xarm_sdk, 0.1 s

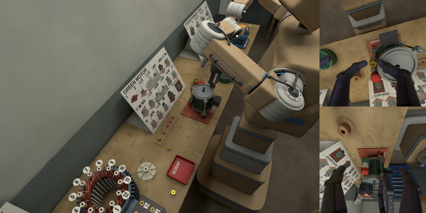R 312 -117 181, 5 54 -84, -100 9 0, 126, tips 0 -75 146, 0 74 147. L 279 -12 173, 0 0 -100, 22 98 0, 24, tips 0 20 145, 0 -21 146. Base. Camera 124 745 862, 38 -54 -76, -87 -48 -9
right.set_servo_cartesian([311.9, -117.0, 180.8, 179.7, 33.0, -95.4])
right.set_gripper_position(850)
right.move_thumb(0.0, -74.8, 145.8)
right.move_index(0.0, 74.1, 146.7)
left.set_servo_cartesian([278.9, -11.8, 172.8, 179.9, 0.0, 167.5])
left.set_gripper_position(161)
left.move_thumb(0.0, 19.6, 145.3)
left.move_index(0.0, -20.9, 146.4)
base.move(0.0, 0.0, 0.0)

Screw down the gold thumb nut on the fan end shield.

right.set_servo_cartesian([311.8, -117.0, 180.9, 179.7, 33.0, -95.4])
right.set_gripper_position(846)
right.move_thumb(0.0, -74.7, 145.8)
right.move_index(0.0, 73.6, 146.8)
left.set_servo_cartesian([278.9, -11.6, 171.7, 180.1, 0.1, 194.6])
left.set_gripper_position(185)
left.move_thumb(0.0, 22.8, 146.3)
left.move_index(0.0, -20.5, 146.8)
base.move(0.0, -0.1, 0.0)
